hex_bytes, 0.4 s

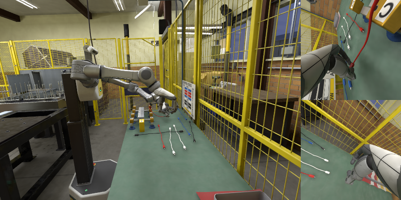R 83 251 767, 0 100 0, 100 0 -10, 12, tips 16 30 122, 18 71 124, 7 47 80, -11 43 71. L 146 473 1362, 52 85 8, -15 0 99, 0, tips 18 -41 122, 19 -66 123, 7 -47 74, -11 -43 67. Base. Camera 1369, -1 22 98, 100 4 0

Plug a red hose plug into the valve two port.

800800800800800800E038008008008008008008008008008008008007E282A7877FF8567BEFEC8008008008008008007FF7FF7DC8007F27DA800800800
